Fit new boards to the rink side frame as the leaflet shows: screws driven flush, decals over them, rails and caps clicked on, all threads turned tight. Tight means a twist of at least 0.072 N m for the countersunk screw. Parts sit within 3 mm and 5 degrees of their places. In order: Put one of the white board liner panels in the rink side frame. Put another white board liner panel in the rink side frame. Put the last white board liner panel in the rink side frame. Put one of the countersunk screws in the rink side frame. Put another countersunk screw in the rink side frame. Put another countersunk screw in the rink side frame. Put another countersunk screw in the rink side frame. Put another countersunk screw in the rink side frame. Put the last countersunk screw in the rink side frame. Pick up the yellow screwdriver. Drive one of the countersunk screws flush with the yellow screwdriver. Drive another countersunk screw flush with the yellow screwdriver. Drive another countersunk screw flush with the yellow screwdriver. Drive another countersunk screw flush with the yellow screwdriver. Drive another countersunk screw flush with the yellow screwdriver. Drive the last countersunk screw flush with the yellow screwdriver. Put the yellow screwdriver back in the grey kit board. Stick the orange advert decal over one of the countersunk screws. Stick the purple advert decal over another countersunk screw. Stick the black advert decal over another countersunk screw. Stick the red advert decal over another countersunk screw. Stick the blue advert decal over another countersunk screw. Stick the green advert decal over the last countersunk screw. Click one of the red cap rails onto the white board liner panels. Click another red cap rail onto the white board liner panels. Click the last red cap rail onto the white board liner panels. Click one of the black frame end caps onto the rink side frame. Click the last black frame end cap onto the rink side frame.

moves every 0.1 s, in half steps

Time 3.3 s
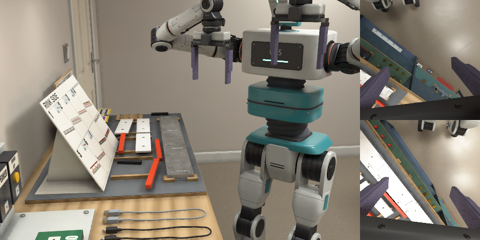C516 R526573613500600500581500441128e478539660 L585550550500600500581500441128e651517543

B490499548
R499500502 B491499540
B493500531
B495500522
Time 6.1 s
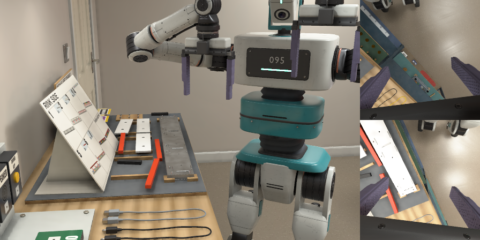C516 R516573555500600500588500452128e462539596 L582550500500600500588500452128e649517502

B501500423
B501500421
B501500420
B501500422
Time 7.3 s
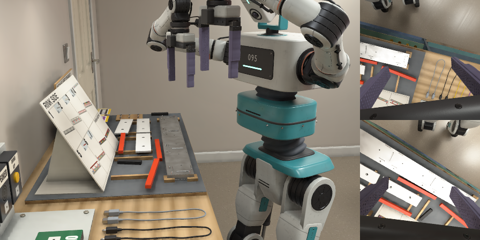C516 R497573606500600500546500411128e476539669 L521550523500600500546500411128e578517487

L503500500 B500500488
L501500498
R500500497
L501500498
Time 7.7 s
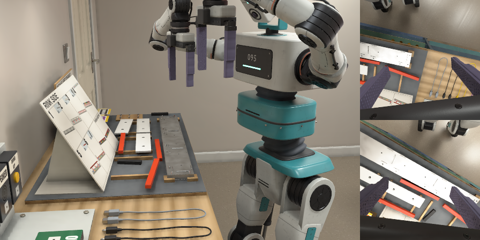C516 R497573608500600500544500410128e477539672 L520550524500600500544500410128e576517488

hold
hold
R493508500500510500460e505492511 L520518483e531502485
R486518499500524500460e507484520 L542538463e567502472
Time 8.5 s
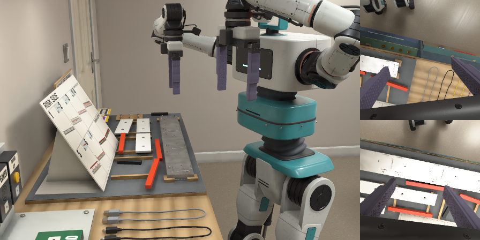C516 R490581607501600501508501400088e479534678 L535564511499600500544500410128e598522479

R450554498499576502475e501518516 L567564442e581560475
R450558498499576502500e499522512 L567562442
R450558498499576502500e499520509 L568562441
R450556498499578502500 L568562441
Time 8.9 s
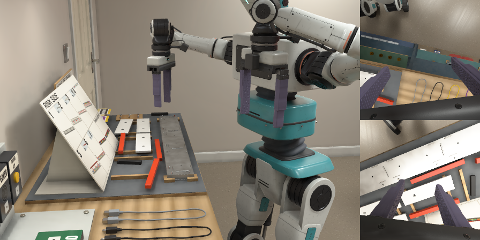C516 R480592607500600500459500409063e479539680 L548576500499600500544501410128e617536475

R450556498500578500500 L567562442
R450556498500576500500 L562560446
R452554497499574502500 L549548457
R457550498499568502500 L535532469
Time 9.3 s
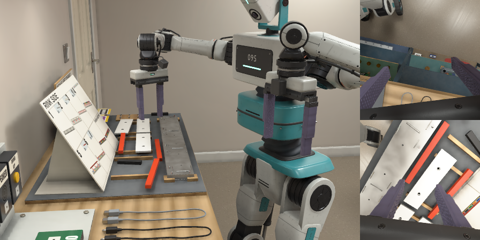C516 R468606606501600500412501453063e478544680 L563590487499600501544501410128e633549477

R463542500499558502500 L519516484
R471534499500546500500
R478524499499532502500
R486516499499520502500
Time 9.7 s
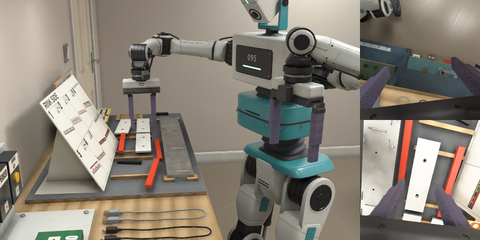C516 R462614606501600500401501487063e478547679 L565593485500600500544500410128e636551478

hold
R500500500502502501500
hold
R500500500
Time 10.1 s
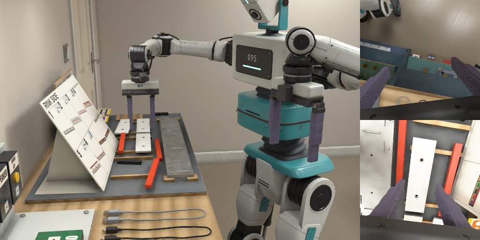C516 R461614606500600500400500491063e478547679 L565592485500600500544500410128e635551478

R500504500
R503526500e500502503
R504548501
R503550500
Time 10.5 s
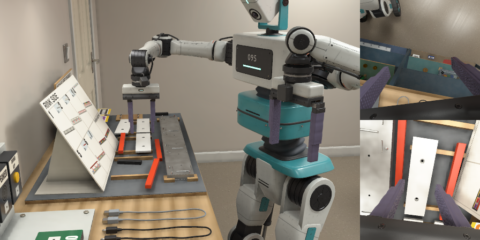C516 R461620606500600500400500491063e478548679 L565592485500600500545500410128e635551478

R503540500
R501532498
R500528500
R499518502
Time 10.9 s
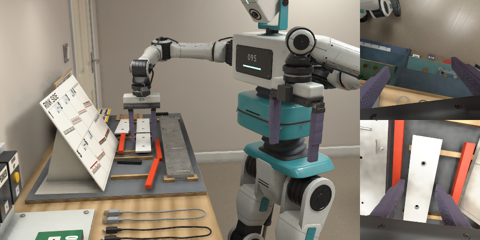C516 R462627606500600500400500491063e477552678 L565592485500600500544500410128e635551478

hold
hold
R501498498498500499460
R500498500498500499460
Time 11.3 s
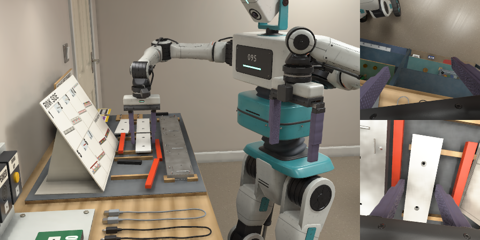C516 R462628606500600500400500491063e477552679 L565592485500600500545500410128e635551478

R500500500500500500460
hold
R500500500500500500460
R500500500500500500490
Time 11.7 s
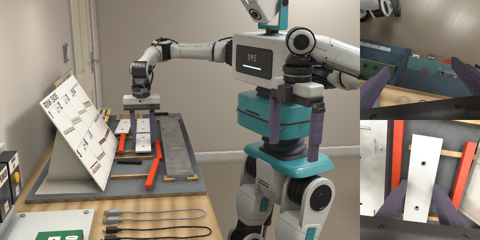C516 R462628606500600500400500491053e477552679 L565592485500600500545500410128e635551478

R500498500500500500490
R500484500500500500490
R500466500
R500462500
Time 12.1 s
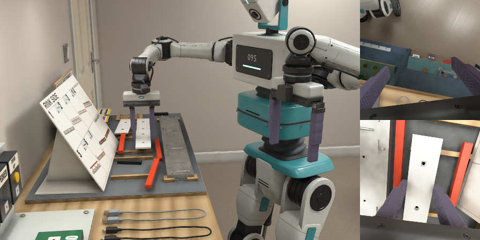C516 R462624606500600500400500491053e478551679 L565592485500600500545500410128e635551478

R500470500
R500484500
R500494500
hold
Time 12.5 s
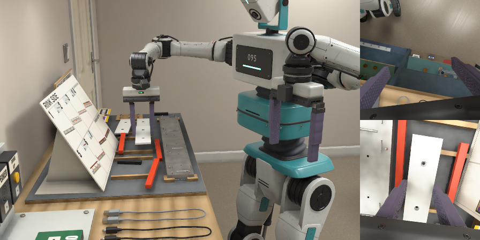C516 R462621606500600500400500491053e478549679 L565592485500600500545500410128e635551478

hold
R517478477
R534458453
R548456434
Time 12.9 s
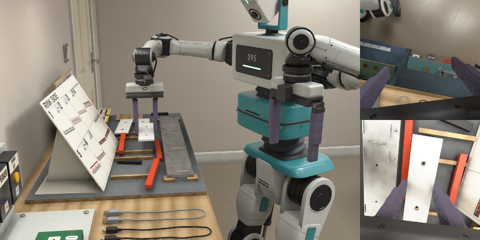C516 R465616601500600500400500491053e477547675 L565592485500600500545500410128e635551478

R558468421
R561484416e492482420
R564496413
R564502413
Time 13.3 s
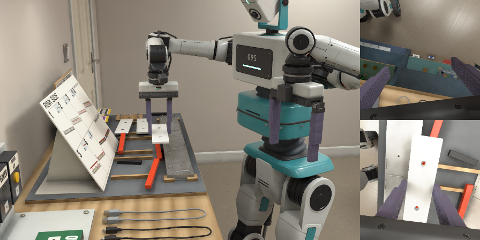C516 R480612581500600500400500491053e475544658 L565592485500600500545500410128e635550478

R564508413
R561524416
R555540424
R543548442
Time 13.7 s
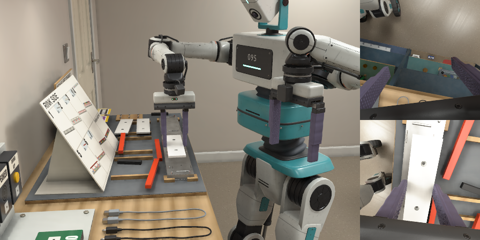C516 R493618563500600501400500491053e477546639 L565592485500600500545500410128e635550478

R528546461
R513526479
R505508494
R500500500
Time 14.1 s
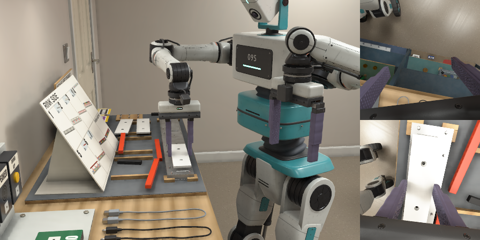C516 R496623560500600500400500491053e479549633 L565592485500600500544500410128e635550478

hold
hold
R500508500
R499516502
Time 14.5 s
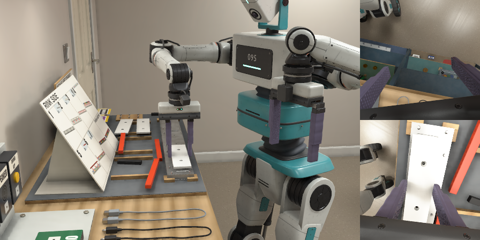C516 R496624560500600500400500491053e479550633 L565592485500600500545500410128e635550478

R499518502
R500514500
R500508500
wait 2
R500504500502500501514
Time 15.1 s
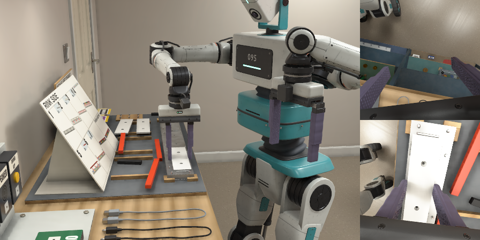C516 R496626560500600500400500491053e479551633 L565592485500600500545500410128e635550478

R500504500502500501509
hold
hold
hold
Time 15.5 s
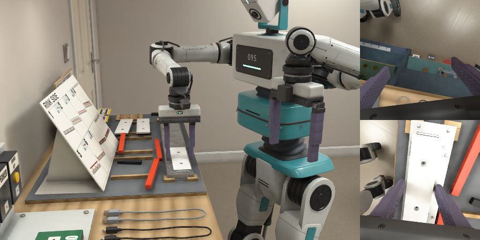C516 R496627560500600500400500491062e479551633 L565592485500600500545500410128e635551478

hold
R496490509
R490474527
R479466552
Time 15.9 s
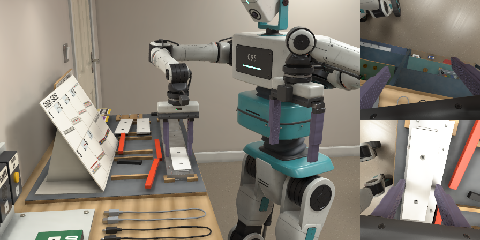C516 R494623564500600500400500491062e478550635 L565592485500600500545500410128e635551478

R469472579
R462480596500500500504
R461484600e491488607
R461484600e499488606
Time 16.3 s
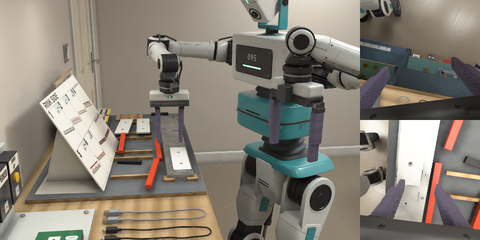C516 R486619584499600499400499491064e475547656 L565592485500600500545500410128e635550478

R460484602e508490605
R462486603501500498497
R461486600
R461490600
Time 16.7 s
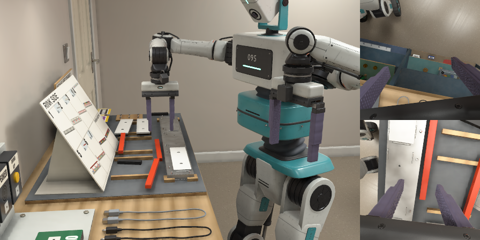C516 R477615606500600499400500491066e478546679 L565592485500600500545500410128e635551478

R460494602
R460496602
R460498602
R460500602
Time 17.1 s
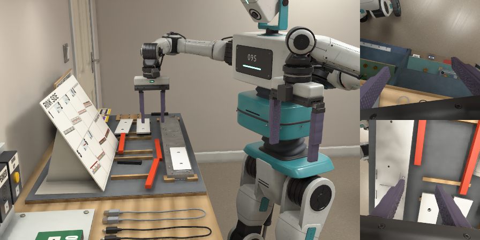C516 R469615629500600499400500491063e487548700 L565592485500600500545500410128e635551478

R460500602e550502567
R461500600
R461500600
R465500588
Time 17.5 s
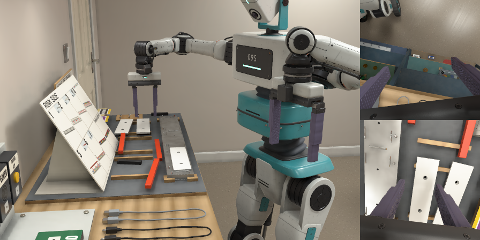C516 R460615651500600499400500491063e499550714 L565592485500600500545500410128e635551478

R473500567
R484500543
hold
R498500503
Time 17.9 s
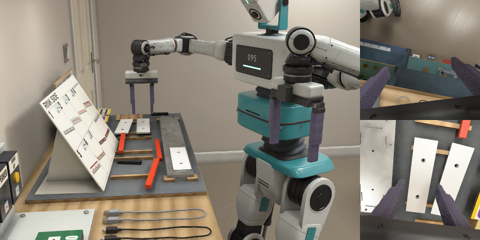C516 R457615658500600499400500491063e503551718 L565592485500600500545500410128e635551478

hold
hold
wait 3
R500500497
hold
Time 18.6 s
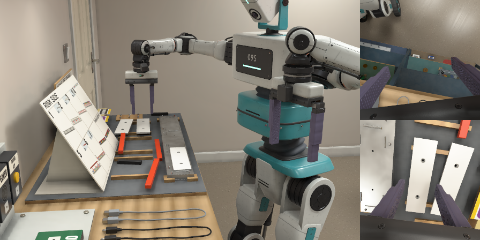C516 R457615658500600500400500491063e503551718 L565592485500600500545500410128e635551478

R500500500
hold
R500504500
R500526500
R500548500
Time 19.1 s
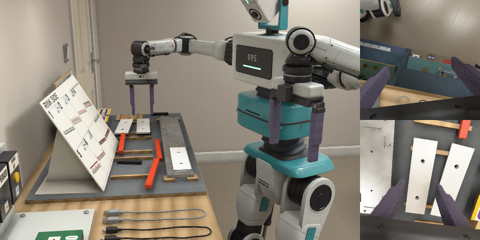C516 R457617658500600500400500491063e503551718 L565592485500600500545500410128e635551478

R502548501
R499538502
R500532500
R500528500
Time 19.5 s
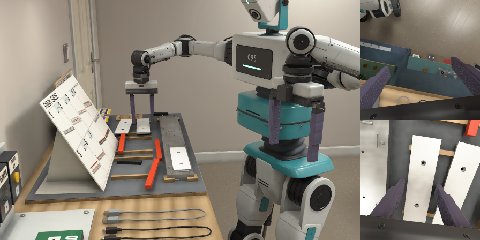C516 R457625658500600500400500491063e503553717 L565592485500600500545500410128e635551478

R500518500
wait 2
R500498500500500500460
R500500500500500500460
R500500500500500500460
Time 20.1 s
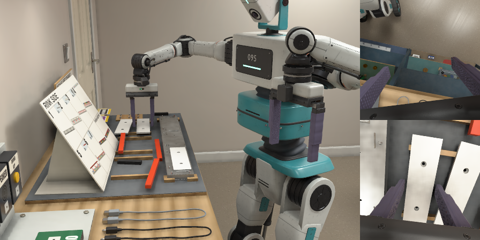C516 R457628658500600500400500491063e502553717 L565592485500600500545500410128e635551478

hold
R500500500500500500460
R500500500500500500490
R500496500500500500490
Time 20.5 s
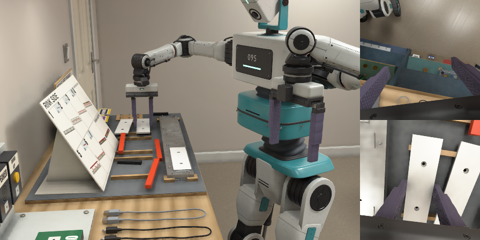C516 R457628658500600500400500491053e502553717 L565592485500600500545500410128e635551478

R500482500500500500490
R500468500
R500464500
R500470500
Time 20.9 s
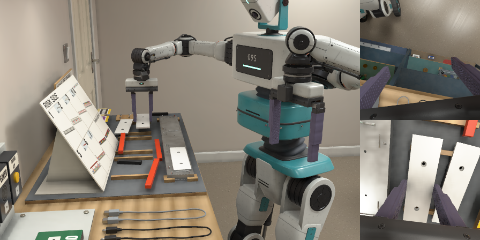C516 R457623658500600500400500491053e503552718 L565592485500600500545500410128e635551478

R500484500
R500494500
hold
hold
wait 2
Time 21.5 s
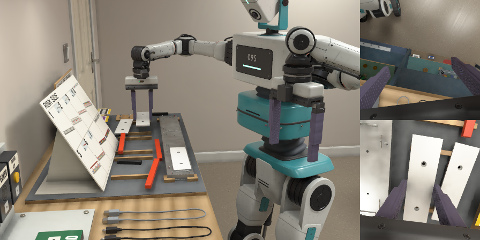C516 R457621658500600500400500491053e503552718 L565592485500600500545500410128e635551478

R519494474
R537486446
R550482428e473486473
R557480418
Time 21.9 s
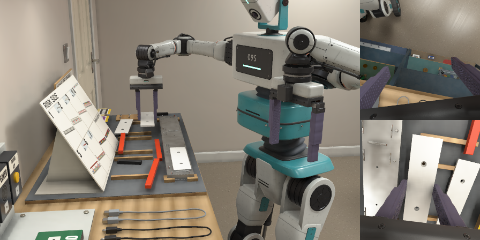C516 R464618648499600500400499491053e499551714 L565592485500600500545500410128e635550478

R561486413
R562496412
R561506413
R560514415e454490431
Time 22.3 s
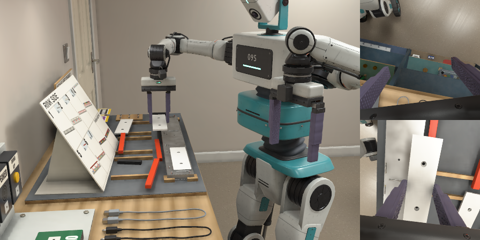C516 R477617629499600500400500491053e489549703 L565592485500600500545500410128e635550478

R559524416e454496424
R556526420500500500500e456504418
R547524433e465504425
R534518453
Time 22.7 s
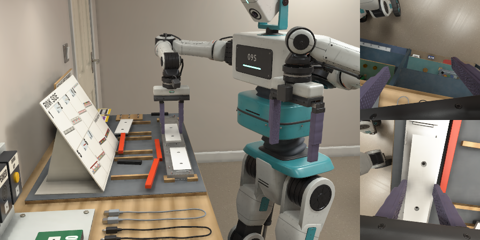C516 R489622612499600501400499491053e480548686 L565592485500600500545500410128e635550478

R517508477
R505502494
hold
hold
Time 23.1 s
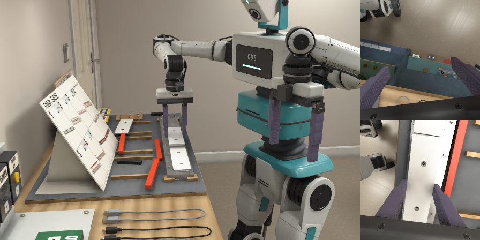C516 R491623609500600501400500491053e479549683 L565592485500600500544500410128e635550478

hold
hold
R500508500
R500516500498500499500
R500516500
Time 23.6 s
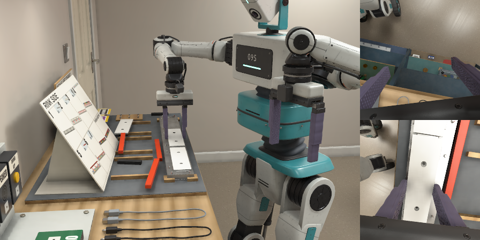C516 R491626609500600500400500491053e479550683 L565592485500600500545500410128e635550478

R500512500
hold
R500504500
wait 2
R500504500500500500514
R500504500500500500509
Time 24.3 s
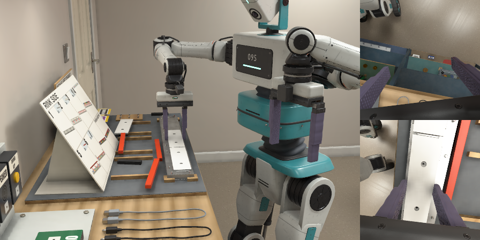C516 R491626609500600500400500491053e479550683 L565592485500600500545500410128e635550478

hold
hold
hold
hold
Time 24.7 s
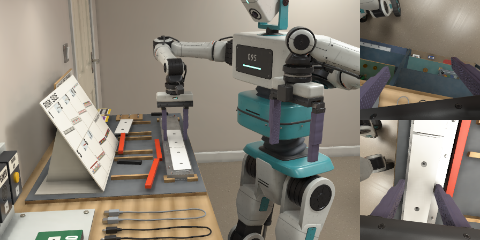C516 R491627609500600500400500491062e479551683 L565592485500600500545500410128e635550478

R494492505
R485474514
R467464528500502500500
R446468547
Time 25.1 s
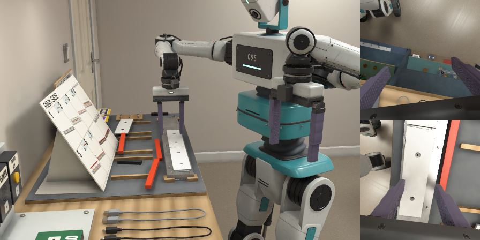C516 R486621614500600500400500492062e480549687 L565592485500600500545500410128e635550478

R432476559500502500500
R428478564500504500500
R428480564
R428482564502502501500
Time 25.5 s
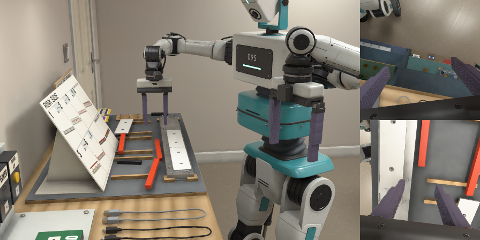C516 R470617628500600499400500494062e487549700 L565592485500600500545500410128e635550478

R427486563502504501500
R426490564e522492528
R426494564502504501500e518494523
R427496563
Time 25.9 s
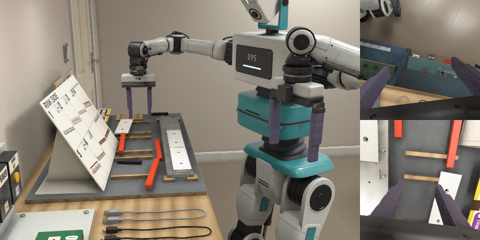C516 R456615640500600499400500496062e492548706 L565592485500600500545500410128e635551478

R428500564502502501500
R428500564502504501500
R437500556
R453500540
